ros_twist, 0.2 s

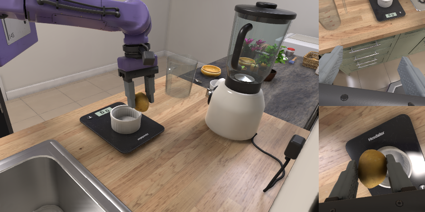R 612 -395 114, 12 -14 -98, -87 -49 -4, 48. L 428 47 270, 36 -67 -65, -92 -36 -13, 94. Camera 602 -951 429, 10 85 -51, 99 -6 9

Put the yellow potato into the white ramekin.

right_twist: {linear: {x: -0.083, y: 0.014, z: -0.033}, angular: {x: 0.14, y: 0.13, z: 0.11}}
right_gripper: {position: 0.032}
left_twist: {linear: {x: 0.000, y: 0.000, z: 0.000}, angular: {x: 0.00, y: 0.00, z: 0.00}}
left_gripper: {position: 0.094}
